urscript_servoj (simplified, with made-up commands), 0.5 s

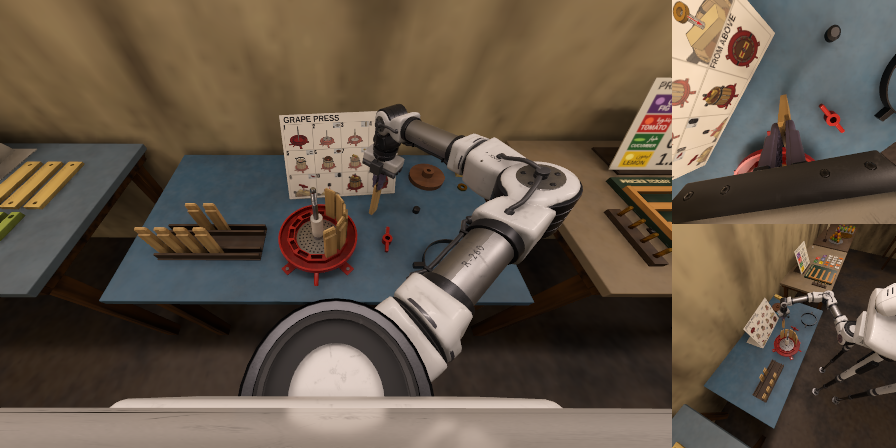R joints 56 98 -103 87 -81 78 68, 794 -136 912, 0 1 -100, -63 -78 0, 7. Torso joints 681. Base. Head 0 54. Camera 243 0 1463, 58 0 -81, 0 -100 0
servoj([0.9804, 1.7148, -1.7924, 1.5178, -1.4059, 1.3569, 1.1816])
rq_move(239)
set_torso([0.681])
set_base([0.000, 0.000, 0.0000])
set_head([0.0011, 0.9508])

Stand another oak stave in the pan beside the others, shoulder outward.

servoj([0.9045, 1.7546, -1.6999, 1.5438, -1.3773, 1.4502, 0.5445])
rq_move(255)
